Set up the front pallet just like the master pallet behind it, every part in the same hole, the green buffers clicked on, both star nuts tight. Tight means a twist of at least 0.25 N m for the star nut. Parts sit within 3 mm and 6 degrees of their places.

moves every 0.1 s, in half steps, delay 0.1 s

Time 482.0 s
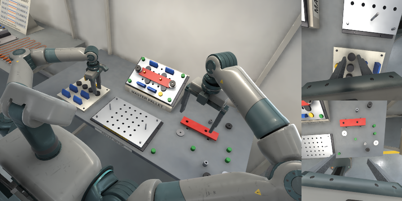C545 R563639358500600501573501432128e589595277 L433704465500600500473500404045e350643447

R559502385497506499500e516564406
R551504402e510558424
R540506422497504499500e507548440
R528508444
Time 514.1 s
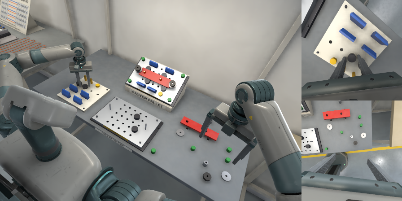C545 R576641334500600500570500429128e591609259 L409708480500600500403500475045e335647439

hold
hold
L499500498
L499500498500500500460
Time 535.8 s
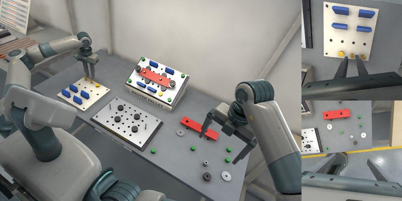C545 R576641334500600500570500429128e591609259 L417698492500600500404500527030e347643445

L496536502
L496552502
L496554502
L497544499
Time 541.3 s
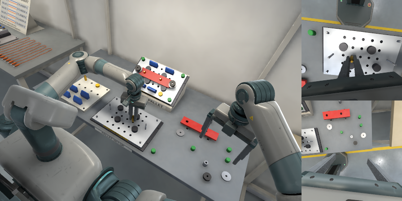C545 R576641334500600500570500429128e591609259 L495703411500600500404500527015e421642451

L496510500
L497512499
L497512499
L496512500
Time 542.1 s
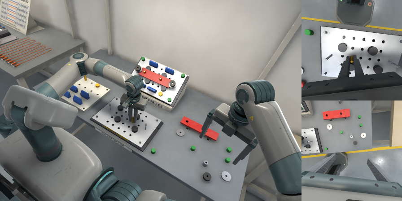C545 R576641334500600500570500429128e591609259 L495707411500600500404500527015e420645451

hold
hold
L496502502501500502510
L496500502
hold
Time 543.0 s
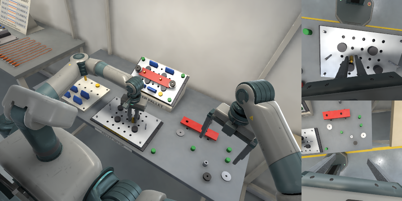C545 R576641334500600500570500429128e591609259 L495707411499600500404499527025e421645451

L497498499
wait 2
L497478499
L496456502
L493436509
L485430522
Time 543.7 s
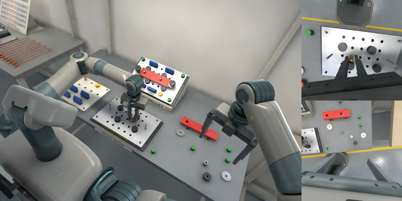C545 R576641334500600500570500429128e591609259 L495702412499600500404499527025e420642451

L467442549
L447458580
L430476605
L423486619499500498505e393500516
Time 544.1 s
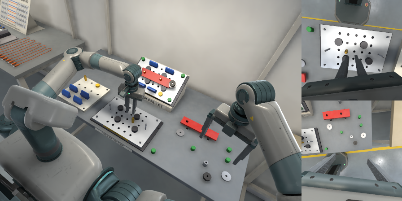C545 R576641334500600500570500429128e591609259 L488694422499600500404499527025e410638453

L419492625e394500511
L419496625
L417498625
L417498625
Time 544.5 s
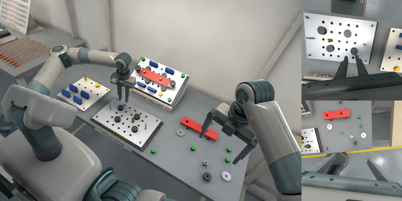C545 R576641334500600500570500429128e591609259 L476693443500600500404500527030e392639455

L415498624
L410498620
L404498616e420504491
L397498610e421500489
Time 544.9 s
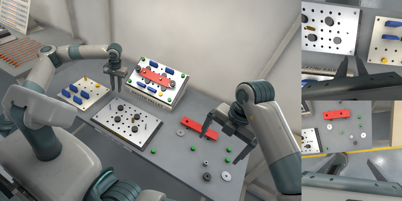C545 R576641334500600500570500429128e591609259 L462693463500600499404500527030e378640454

L391498604e425500487
L386498598e418502483
L378498590
L372498582
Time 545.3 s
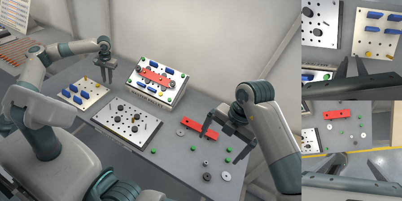C545 R576641334500600500570500429128e591609259 L446693478500600500404500527030e368640452

L369500575
L366500569
L370502563
L374506557
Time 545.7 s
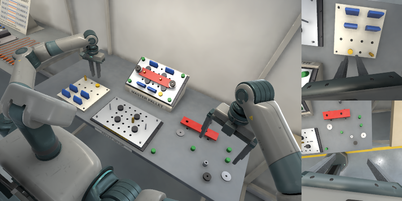C545 R576641334500600500570500429128e591609259 L423693492500600500404501527030e351642447

L393510549
L410514539e462502482
L441520526
L464522513
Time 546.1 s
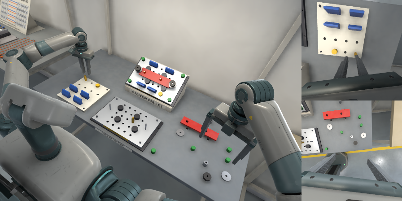C545 R576641334500600500570500429128e591609259 L407696499500600500404500527030e343643444

L485516505
hold
hold
hold
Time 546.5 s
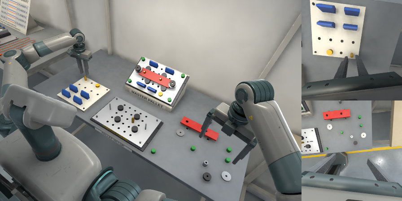C545 R576641334500600500570500429128e591609259 L405698500500600500404500527030e342643443

L499498498
hold
hold
L501498497
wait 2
L499516498
L498536496
L498552496
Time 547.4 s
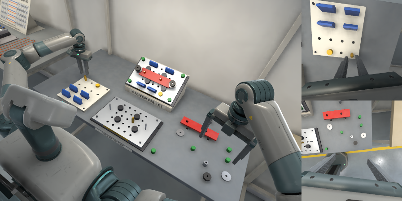C545 R576641334500600500570500429128e591609259 L405698500500600500404500527030e342643443

L498554496
L499544498
L499530498
L499516498
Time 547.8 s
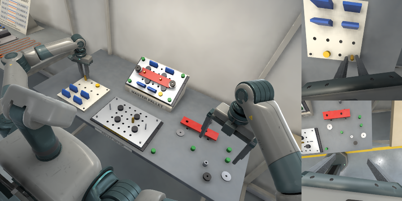C545 R576641334500600500570500429128e591609259 L405708499500600500404500527030e342647443

hold
hold
L499498498500502500470
hold
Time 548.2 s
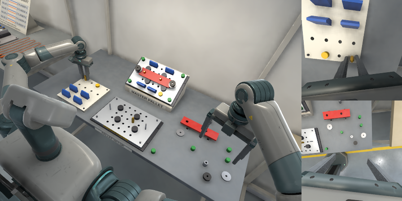C545 R576641334500600500570500429128e591609259 L405709499500600500404500527030e342648443

hold
hold
hold
hold
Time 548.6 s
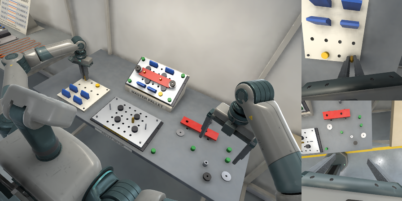C545 R576641334500600500570500429128e591609259 L405709499500600500404500528015e342648443

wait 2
L499476498
L503452497
L518422490
L538408481e527460512
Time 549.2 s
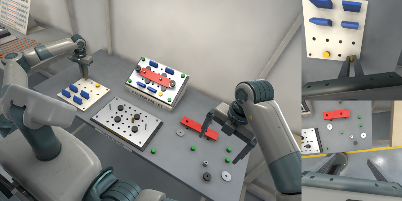C545 R576641334500600500570500429128e591609259 L406705499500600500404500528015e342647443

L570416465e544464520
L597436451e559470526
L620464441
L629482435
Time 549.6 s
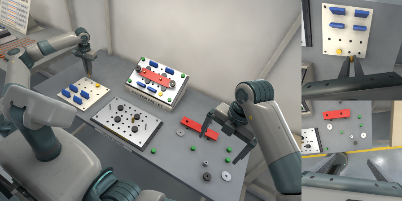C545 R576641334500600500570500429128e591609259 L417693494500600500404500528015e347641445

L630494428
L625498422
L619498413e578496523
L611498404e579490520
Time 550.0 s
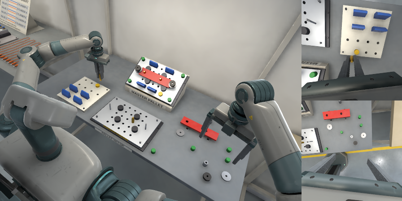C545 R576641334500600500570500429128e591609259 L438692483500600500404499528015e359641450

L602498393500500500500
L591498384
L580498374
L569498368
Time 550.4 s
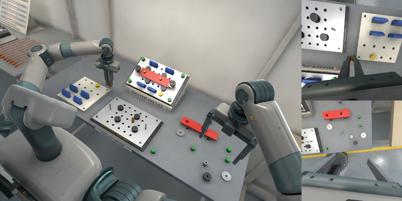C545 R576641334500600500570500429128e591609259 L457692463499600501404499528015e374639453

L556500362
L546502360e561494506
L539508365e557498506
L534518374e561500504
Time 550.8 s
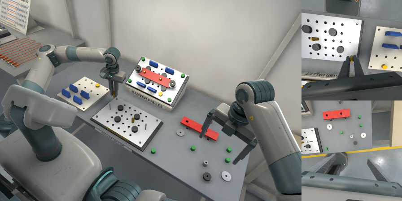C545 R576641334500600500570500429128e591609259 L465692444500600501404499528015e381639454

L528534398
L518548427
L508548457
L502540480
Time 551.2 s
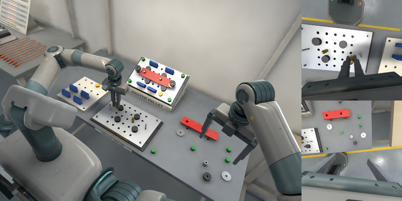C545 R576641334500600500570500429128e591609259 L470699427499600501404499528015e391641455

L499524492
hold
L497502499
hold
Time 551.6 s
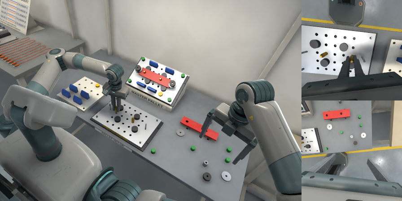C545 R576641334500600500570500429128e591609259 L470702426499600500404499528015e391643455

hold
hold
hold
L496498502
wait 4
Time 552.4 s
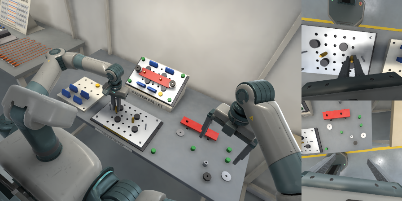C545 R576641334500600500570500429128e591609259 L470702426500600500404499528015e391643455

L496500500
L496502500
L496506500
L496510500
L496512500
L497512499
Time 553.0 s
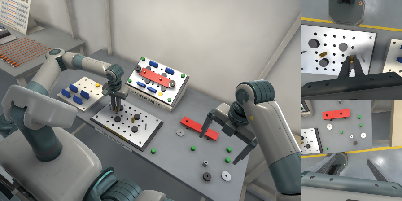C545 R576641334500600500570500429128e591609259 L469703427499600500404499528015e390644455

L497512499
L497514499
L497512499
L497512499
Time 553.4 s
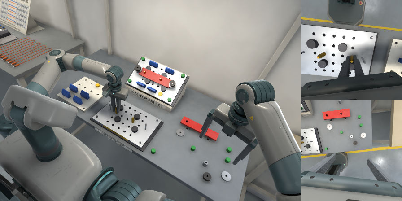C545 R576641334500600500570500429128e591609259 L469706427500600500404500528015e390646455

hold
hold
hold
hold
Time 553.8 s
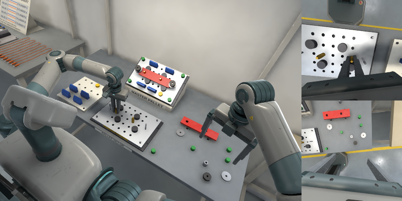C545 R576641334500600500570500429128e591609259 L469707426500600500404500528015e390646455

L497502499500500500510
L496500500
hold
hold
L497496499
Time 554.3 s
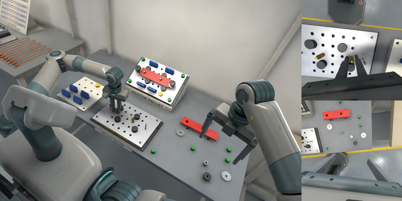C545 R576641334500600500570500429128e591609259 L469707427500600500404500528025e390646455

hold
hold
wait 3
L497480499
L496458502
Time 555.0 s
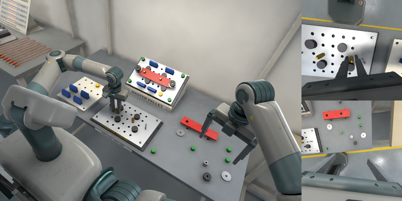C545 R576641334500600500570500429128e591609259 L469707427500600500404499528025e390646455

L493436505
L489426514
L471432539
L451446567e437472495
